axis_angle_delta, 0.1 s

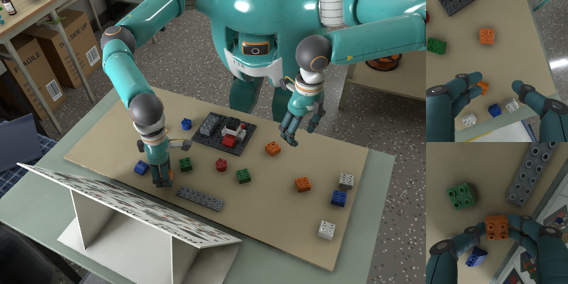R 618 -79 44, 0 0 -100, 92 38 0, 27, tips 0 -22 145, 12 22 147, -12 22 146. L 441 229 127, 0 0 -100, -82 57 0, 44, tips 0 31 146, 12 -30 147, -12 -30 147. Base. Camera 1056 305 784, -59 -31 -75, -38 92 -8

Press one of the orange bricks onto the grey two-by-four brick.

right position: -0.1 0.0 0.4; rotation: -0.37 0.90 -0.22 0.1; gripper: 1.2; thumb: 0.0 1.0 -0.3; index: 0.0 -0.9 -0.2; middle: 0.0 -0.7 -0.2
left position: 0.0 0.0 0.0; gripper: 4.4; thumb: 0.0 0.0 0.0; index: 0.0 0.0 0.0; middle: 0.0 0.0 0.0
base: 0.0 0.0 0.0
